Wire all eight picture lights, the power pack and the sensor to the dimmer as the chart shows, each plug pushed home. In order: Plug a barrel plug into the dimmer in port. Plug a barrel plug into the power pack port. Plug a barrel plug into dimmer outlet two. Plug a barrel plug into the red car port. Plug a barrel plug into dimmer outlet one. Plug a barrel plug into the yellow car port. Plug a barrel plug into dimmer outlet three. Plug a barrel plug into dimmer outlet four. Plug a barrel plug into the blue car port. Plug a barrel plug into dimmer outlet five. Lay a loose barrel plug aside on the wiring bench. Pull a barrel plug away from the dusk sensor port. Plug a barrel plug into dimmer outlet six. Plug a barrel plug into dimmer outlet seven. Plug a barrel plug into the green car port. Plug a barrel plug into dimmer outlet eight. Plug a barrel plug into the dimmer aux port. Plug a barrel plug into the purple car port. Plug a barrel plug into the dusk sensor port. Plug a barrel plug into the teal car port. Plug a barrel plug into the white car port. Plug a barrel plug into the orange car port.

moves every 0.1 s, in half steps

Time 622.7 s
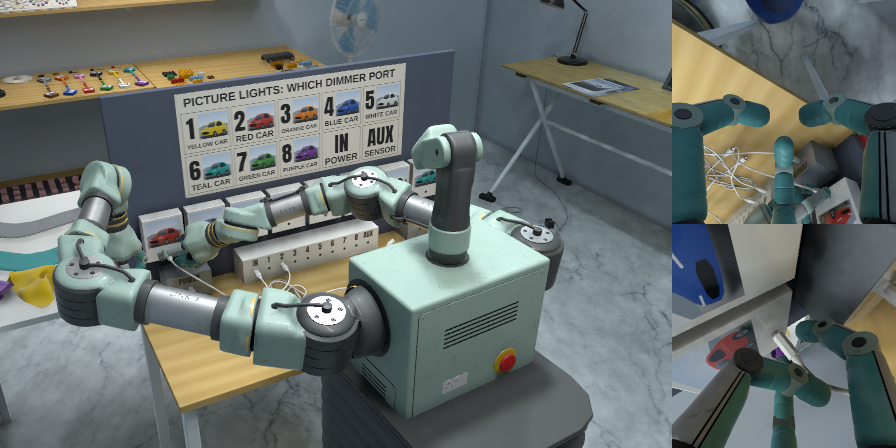C528 R405697590424554538500558418034t500528602i517510647m477513647e518647570 L393686534500600500400500497028t500522632i519489632m481489633e407639466

R507494487499502498500
R507492479497506495500
R509492471497510493500
R509492471497510493500
R507494477
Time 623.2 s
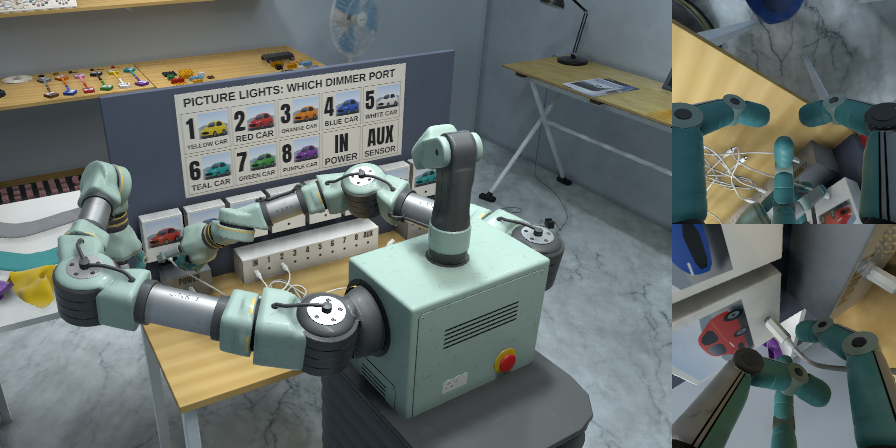C528 R406696585429557540498556417034t500528602i517510647m477513646e517645567 L393686534500600500400500497028t500522632i519489632m481489633e407639466

R507494489499504498500
L504496501
hold
hold
hold
Ri491495500m509495500
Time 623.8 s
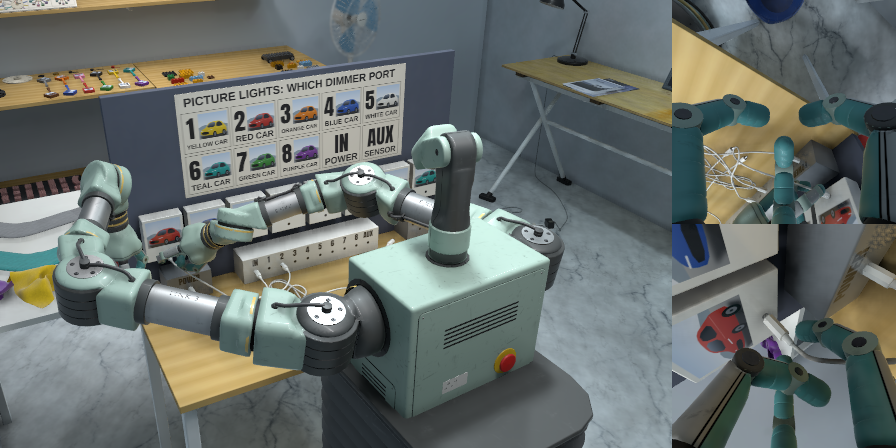C528 R406696584430558541498556417034t500528602i517510647m477513646e516644566 L393686534500600500400500497028t500522632i519489632m481489633e407639466

Rm509495501
Ri490494500m509495501
Rm510494500
Ri495497499m508495499
Ri495497498
